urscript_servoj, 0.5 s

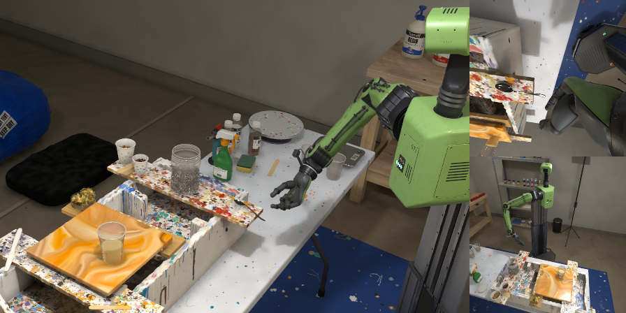R joints -55 63 86 31 -124, 285 -438 270, 93 37 -2, -10 19 -98, 13, tips 15 27 125, 15 66 126, 6 44 75, -10 40 66. Torso joints 930. Camera 940 1185 1473, -26 -82 -52, -96 25 8
servoj([-0.9513, 1.1068, 1.5033, 0.5469, -2.1626])
rq_move(222)
set_thumb([0.015, 0.027, 0.125])
set_index([0.015, 0.066, 0.126])
set_middle([0.006, 0.044, 0.075])
set_ring([-0.010, 0.040, 0.066])
set_torso([0.930])

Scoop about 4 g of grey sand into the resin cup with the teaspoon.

servoj([-0.9481, 1.0950, 1.5097, 0.5245, -2.1749])
rq_move(221)
set_thumb([0.014, 0.027, 0.124])
set_index([0.016, 0.066, 0.125])
set_ring([-0.010, 0.040, 0.067])
set_torso([0.873])
